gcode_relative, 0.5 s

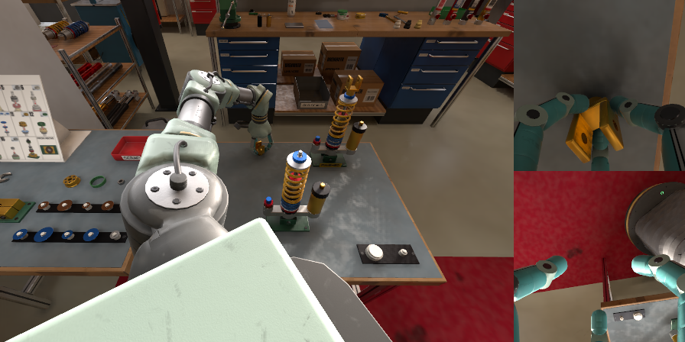R 335 -372 1131, 0 0 -100, -34 94 0, 73, tips 0 -44 146, 39 22 146, -38 22 146. L 402 668 756, 0 0 -100, 7 100 0, 27, tips 0 20 146, 19 -10 147, -20 -10 147. Base. Head 61 48. Camera 63 70 1371, 32 59 -74, 88 -48 0

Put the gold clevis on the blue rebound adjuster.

T1 G91 G1 X0.0 Y0.0 Z0.0 A0.0 B0.0 C0.0 S72.8
T2 G91 G1 X-0.7 Y-13.2 Z33.0 A-0.1 B0.1 C-0.8 S11.2
T2 M100 (thumb) 0.0 -2.0 -1.1
T2 M100 (index) -2.2 1.2 -1.4
T2 M100 (middle) 2.4 1.2 -1.5
